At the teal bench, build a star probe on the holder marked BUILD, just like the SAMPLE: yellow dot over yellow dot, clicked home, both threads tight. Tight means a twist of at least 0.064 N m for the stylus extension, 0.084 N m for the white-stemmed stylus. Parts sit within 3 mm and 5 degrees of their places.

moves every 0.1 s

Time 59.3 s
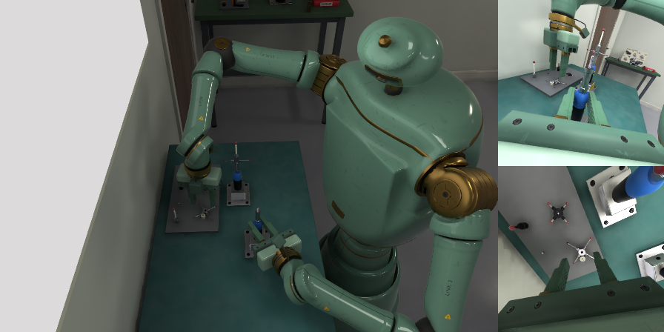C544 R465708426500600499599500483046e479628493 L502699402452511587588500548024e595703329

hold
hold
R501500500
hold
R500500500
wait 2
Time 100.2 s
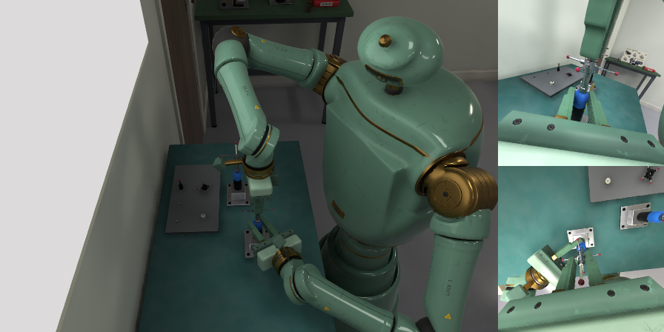C544 R503681400500600500476500597020e488609469 L502699402452511587588500548024e595703329

R500500500500441500500
R500500500500443500500
R500500500500456500500
R500500501500472500480
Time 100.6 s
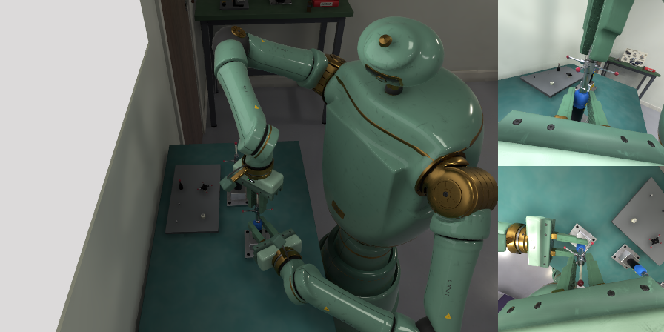C544 R503681399500600500417500556019e488609469 L502699402452511587588500548024e595703329

R501500501500487500500
hold
hold
R500500500
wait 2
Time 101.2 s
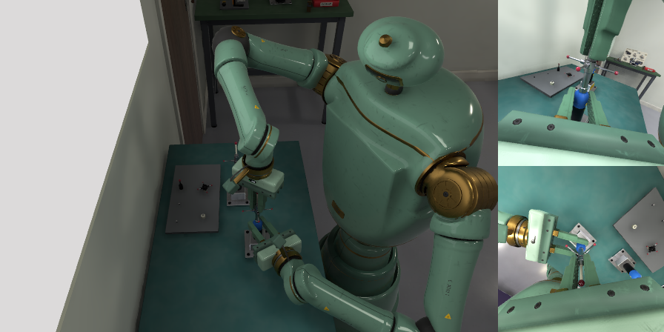C544 R503681399500600500413500550012e488609469 L502699402452510587588500548024e595703329

R500500500500525500500
R500500500500550500500e502497499
R500500500500559500500
R501500500500559500500
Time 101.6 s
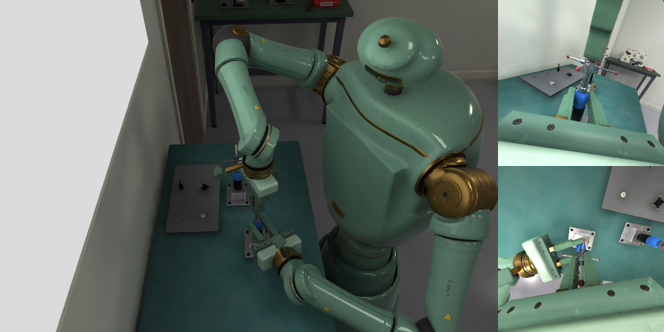C544 R503681400500600501466500594012e488608469 L502699402452510587588500548024e595703329

R501500500500560500500
R501501500500560500500
R501501499499560500500
R501501499499560500500
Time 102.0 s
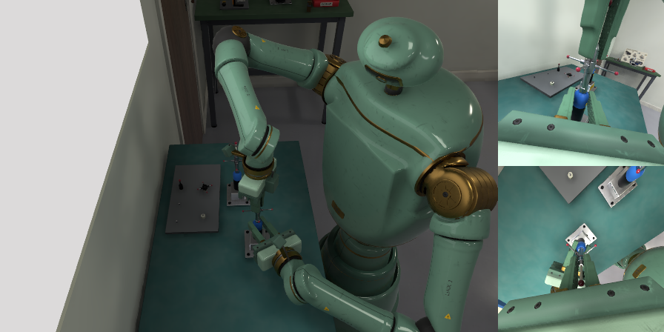C544 R503681400500600500552500585012e488609468 L502699402452510587588500548024e595703329

R501501499499560500500
R500500499499559500500
R500500499499559500500
R500500499499560500500
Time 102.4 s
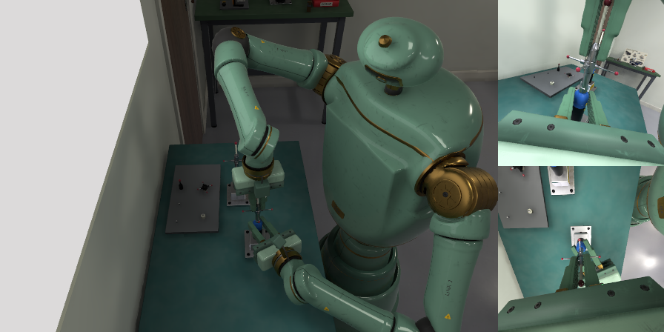C544 R503681401500600500599500513012e487610468 L502699402452510587588500548024e595703329

R500500499499560500500
R500500500499560500500e500499502
R500500500500560500500
R500500500500558500500
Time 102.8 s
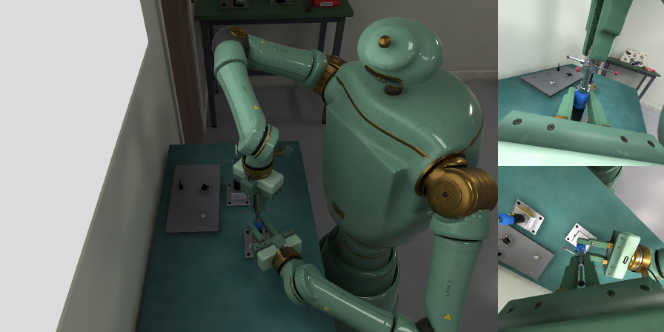C544 R504682401500600500572500431012e487610469 L502699402452511587588500548024e595703329

R500500500500546501500
R500500500500533500500
R500501500500527500500
R500501500500525500500
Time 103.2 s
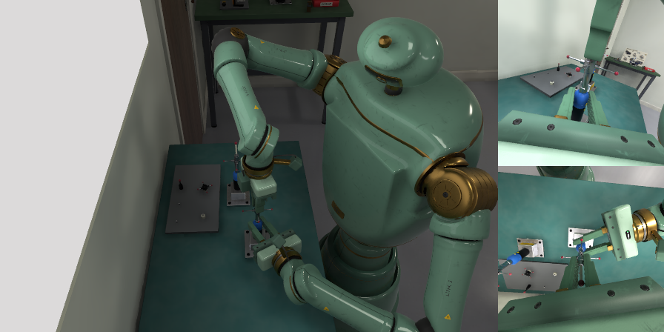C544 R504682400499600500530500404012e487610469 L502699402452511587588500548024e595703329

R500501500500518500500
R500500500500512500500
R500500500500509500500
R500500500500509500500
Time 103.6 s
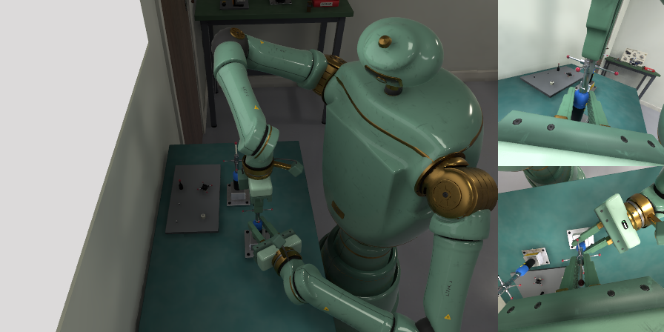C544 R504682400499600500511500401012e487610469 L502699402452511587588500548024e595703329

R500500500500509500500
R500500500500508500500
R500500500500508500500
R500500500500509500500
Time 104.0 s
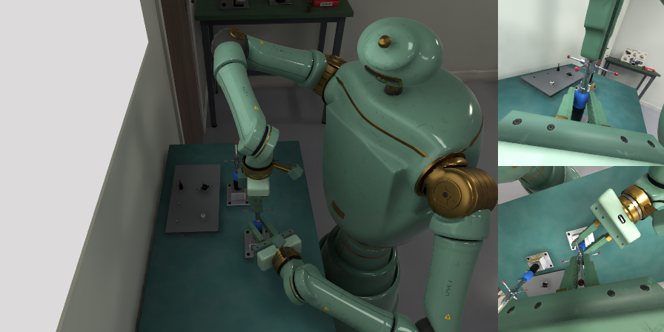C544 R504682400499600500499500400012e487611469 L502699402452511587588500548024e595703329

R500500500500509500500
R500500500500509500500
R500500500500509500500
R500500500500509500500
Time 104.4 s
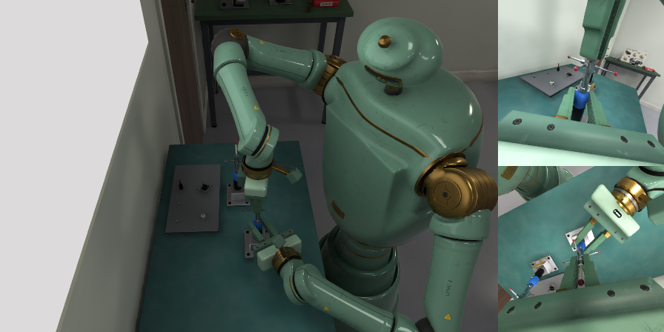C544 R504682400499600500488500401012e487611469 L502699402452511587588500548024e595703329

R501500500500509500500
R500500500500498500500
hold
hold
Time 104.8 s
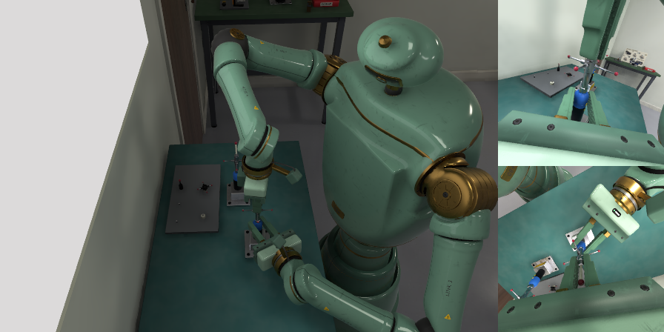C544 R504682400499600500486500401012e487611469 L502699402452510587588500548024e595703329

hold
hold
R500499500500505500500
R500499500500511500500
R500499500500513500500
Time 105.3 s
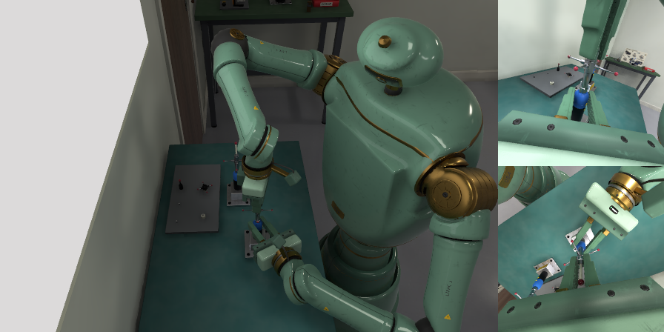C544 R504682400499600501476500403012e487611469 L502699402452510587588500548024e595703329

R500499500500513500500
R500499500500512500500
R501499500500510500500
hold
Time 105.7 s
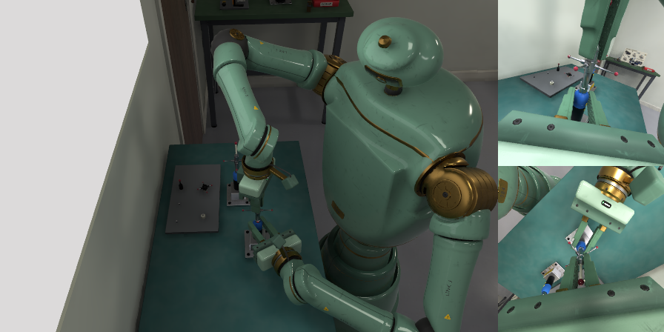C544 R504682400499600501462500408012e487611469 L502699402453510587588500548024e595703329

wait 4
R501498500
hold
hold
R501498500499501500522
hold
R501498501500500500500
